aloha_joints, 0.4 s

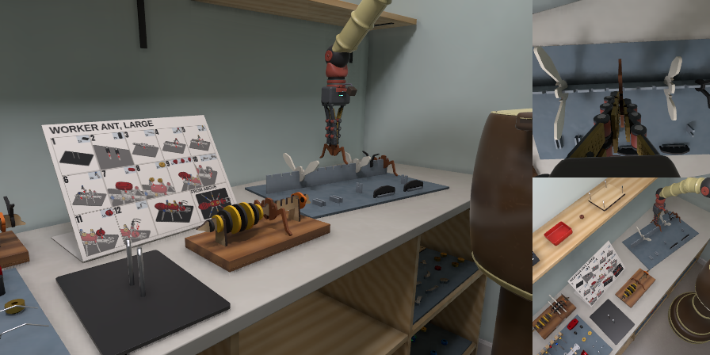R joints -11 39 30 63 0 47 0, 725 131 165, 0 0 -100, 17 -98 0, 5. Torso joints 352. Base. Camera -431 849 338, 90 -36 -23, -37 -93 0
[-0.184, 0.686, 0.526, 1.102, 0.004, 0.819, 0.007, 0.04, 0.352, 0.000, 0.000, 0.000]

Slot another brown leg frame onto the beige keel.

[-0.233, 0.501, 0.604, 1.291, 0.005, 0.741, 0.056, 0.00, 0.352, 0.000, 0.000, 0.000]
